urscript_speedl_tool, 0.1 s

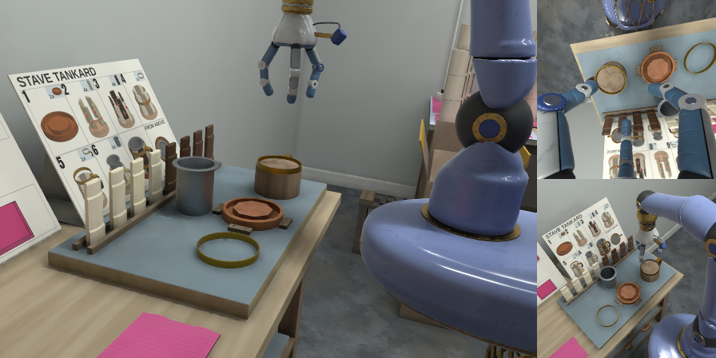R 56 157 974, 1 100 0, -84 1 -55, 77, tips 0 -52 147, 38 21 147, -38 21 147. Base. Camera 1220, 3 33 94, 100 -9 0

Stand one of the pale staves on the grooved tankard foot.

speedl(in_tool([-0.056, 0.224, 0.018, -0.02, -0.04, 0.74]), a=5)
rq_move(154)
set_thumb([0.000, 0.035, 0.000])
set_index([-0.030, -0.018, 0.000])
set_middle([0.030, -0.018, 0.000])
set_base([0.000, 0.000, 0.00])
